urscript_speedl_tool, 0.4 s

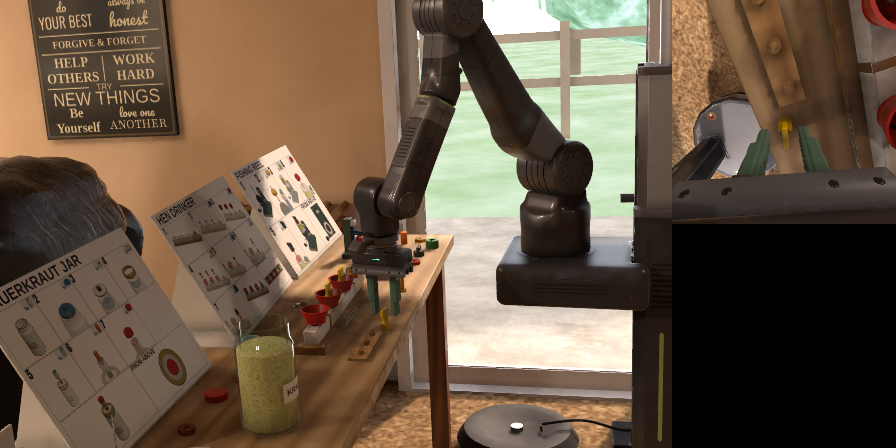R 59 564 1639, 1 100 0, -88 1 47, 33. Base. Camera 1409, -2 23 97, 100 7 0

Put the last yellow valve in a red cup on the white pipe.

speedl(in_tool([0.000, 0.000, 0.000, 0.00, 0.00, 0.00]), a=5)
rq_move(255)
set_base([0.000, 0.000, 0.000])
